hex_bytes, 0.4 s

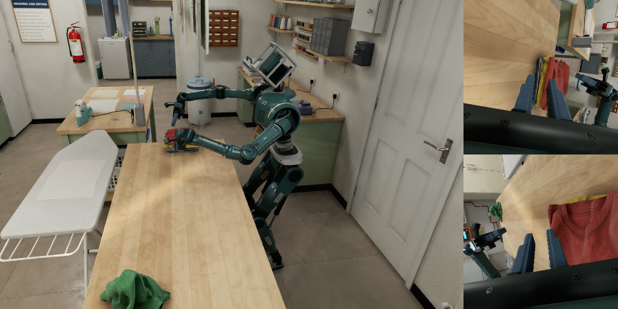R -346 733 1842, -17 53 -83, -20 81 56, 20. L -291 732 1547, -46 53 71, -1 -81 59, 20. Base. Camera 1790, 1 46 89, 100 -2 0

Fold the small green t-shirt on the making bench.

800800800800800800D27800800800800800800D23801ABC7FC
